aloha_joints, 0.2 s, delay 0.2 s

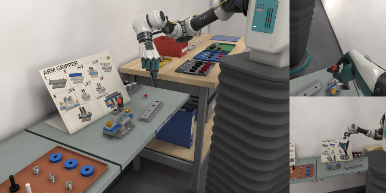R joints 4 60 126 91 -82 -40, 353 -278 240, 0 0 -100, 26 97 0, 8, tips 15 31 124, 15 63 125, 7 45 63, -10 43 56, -22 42 51. Torso joints 457. Base. Camera 902 569 591, -47 -78 -41, -86 52 -1
[0.069, 1.043, 2.194, 1.591, -1.437, -0.693, 0.08, 0.015, 0.031, 0.124, 0.015, 0.063, 0.125, 0.007, 0.045, 0.063, -0.010, 0.043, 0.056, -0.022, 0.042, 0.051, 0.457, 0.000, 0.000, 0.000]

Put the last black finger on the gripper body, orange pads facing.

[0.074, 1.036, 2.189, 1.588, -1.446, -0.694, 0.00, 0.016, 0.046, 0.120, 0.017, 0.049, 0.120, 0.007, 0.045, 0.063, -0.010, 0.043, 0.056, -0.021, 0.041, 0.052, 0.457, 0.065, 0.002, -0.001]
